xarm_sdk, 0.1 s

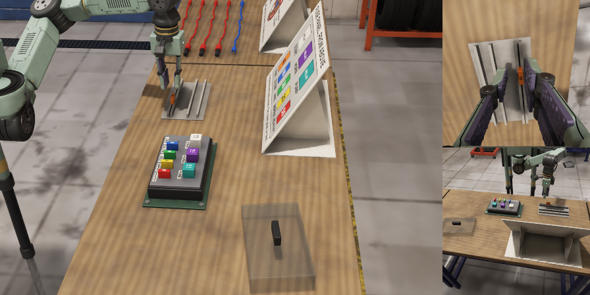R 628 205 987, 0 0 -100, -98 22 0, 23. Base. Camera 771 -1219 1757, 0 82 -58, 100 -1 -2
arm.set_servo_cartesian([628.0, 204.6, 987.1, -180.0, 0.0, -102.5])
arm.set_gripper_position(163)
base.move(0.0, 0.0, 0.0)

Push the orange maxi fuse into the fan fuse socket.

arm.set_servo_cartesian([627.8, 224.9, 982.1, -180.0, 0.0, -97.0])
